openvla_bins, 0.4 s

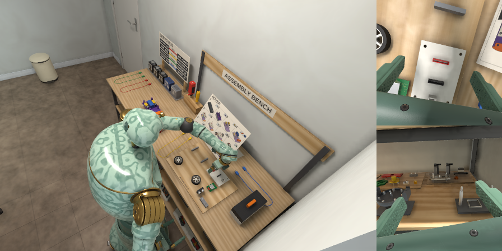R -62 612 1199, 81 -32 49, 58 51 -64, 110. L 177 261 1272, -23 49 84, 82 -36 44, 104. Base. Camera 2033, 9 -67 -74

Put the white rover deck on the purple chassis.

128 128 128 128 128 128 255 128 136 139 130 129 127 242 128 128 128
